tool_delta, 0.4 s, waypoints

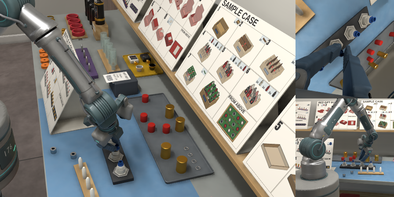R -98 801 949, 11 90 43, 54 -41 73, 11. Base. Camera 881, 1 54 84, 100 -2 0

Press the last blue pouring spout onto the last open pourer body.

R504496510500500500489 B500500500
